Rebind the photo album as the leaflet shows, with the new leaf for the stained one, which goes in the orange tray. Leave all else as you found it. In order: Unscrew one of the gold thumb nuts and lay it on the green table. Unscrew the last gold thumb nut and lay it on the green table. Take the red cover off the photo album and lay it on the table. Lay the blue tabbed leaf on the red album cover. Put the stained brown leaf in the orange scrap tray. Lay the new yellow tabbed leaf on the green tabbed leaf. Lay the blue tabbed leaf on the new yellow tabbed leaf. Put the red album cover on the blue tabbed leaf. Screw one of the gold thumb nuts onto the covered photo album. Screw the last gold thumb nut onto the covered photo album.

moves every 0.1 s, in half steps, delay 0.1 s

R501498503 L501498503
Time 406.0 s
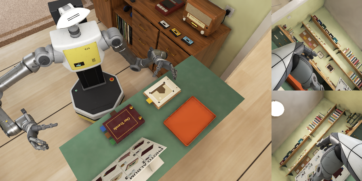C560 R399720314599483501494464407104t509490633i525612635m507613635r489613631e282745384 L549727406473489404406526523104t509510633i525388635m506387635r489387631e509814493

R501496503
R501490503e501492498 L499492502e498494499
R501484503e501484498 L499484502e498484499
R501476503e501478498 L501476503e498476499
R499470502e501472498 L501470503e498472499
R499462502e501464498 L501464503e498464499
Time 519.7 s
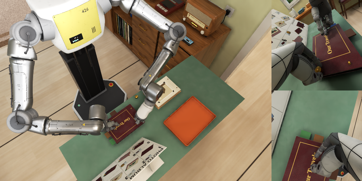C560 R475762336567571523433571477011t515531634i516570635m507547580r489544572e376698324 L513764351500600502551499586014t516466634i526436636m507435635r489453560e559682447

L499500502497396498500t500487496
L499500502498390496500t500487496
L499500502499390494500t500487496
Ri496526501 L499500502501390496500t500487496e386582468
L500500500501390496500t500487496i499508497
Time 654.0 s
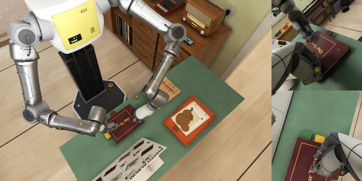C560 R476762335567570523434571476010t516532634i516569635m506547580r489544571e376718343 L513765351501600499590499545013t516465634i526436635m507435635r488454560e558673434

L498496499502610501500t499488496
L498496499503610499500t499488496e423502396
L498496499503610499500t499487496
L497496501502610497500t499487496
L497496501502610497500t499487496e421492424
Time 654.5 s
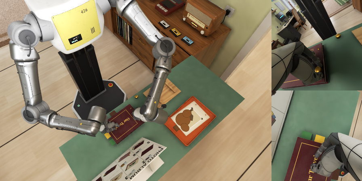C560 R476762335567570523434571476010t516532634i516569635m506547580r489544571e376718343 L513765351499600499585500448013t516465634i526437635m507435636r488454560e541675412

L497496501502610497500t499487496
L497494501502610497500t499486496
L497494501501604498500t499486496e464486468
L497496501501566498500t499486496
Lt499486496
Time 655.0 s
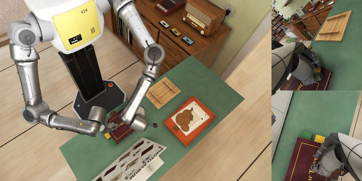C560 R476762335567570523434571476010t516532634i516569635m506547580r489544571e376718343 L513765351499600500495500400013t516466634i526437635m507436635r488454560e528673399

Ri497525501 Lt498486496
Lt498486496
Lt499490497i499505498m500505497
Lt499497499i500502499m500502499
Lt500501500i500499500m500499500
hold
Lt500501500i499499500m500499500
L499496502
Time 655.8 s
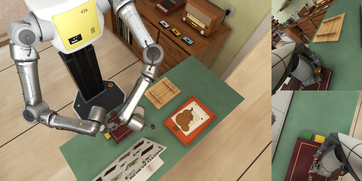C560 R476762335567570523434571476010t516532634i516569635m506547580r489544571e376718343 L513765351500600500491500400016t516467634i527436636m507434636r488454560e527672398

Ri496525502 Lt500503500i500498500m500497500
Lt499506500i500492500m500493500r500501503
Lt499509500i500487499m500490500r501502506
Lt499506500i499491500r501503507
Lt500502500i499497500r500501507
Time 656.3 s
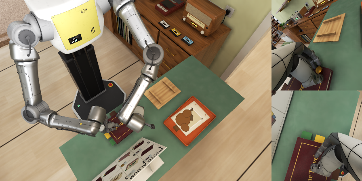C560 R476762335567570523434571476010t516532634i516569636m506547580r489544571e376718343 L513764351500600500491500400031t515473634i526426635m507427636r489455563e527672398

Lr500500505
L502500501500494500500i500501500r500500503
L502500501500454500500
L501498503500412500500r500500501
Ri497525501 L501498503500394500500e531510529
